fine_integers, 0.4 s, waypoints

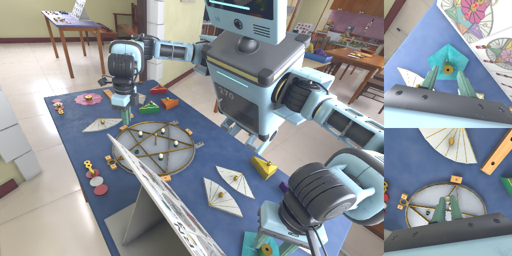R 583 -129 73, -1 -1 -100, -71 -70 1, 13. L 505 459 55, 0 0 -100, 57 -82 0, 46. Base. Camera 811 449 495, -58 -57 -58, -76 63 14
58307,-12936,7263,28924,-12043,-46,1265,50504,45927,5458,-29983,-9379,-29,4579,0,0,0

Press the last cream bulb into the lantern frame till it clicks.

59620,-3734,6648,28969,-12048,15,0,50529,45942,5497,-29987,-9391,-35,4579,-14,-7,0
